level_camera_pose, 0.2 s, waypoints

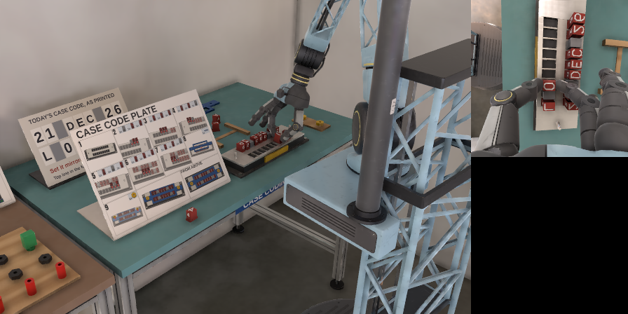R 146 761 1570, -33 92 -19, -72 -12 69, 19, tips 0 -23 176, 30 100 175, 0 19 178, -30 95 176. Base. Camera 830, 0 48 88, 100 0 0
R536690643467592481428488569019t500500500i500500500m500500500r500500500 B500500500

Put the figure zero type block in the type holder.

R537691642467593481428488569004t500508497m500488495r500502499
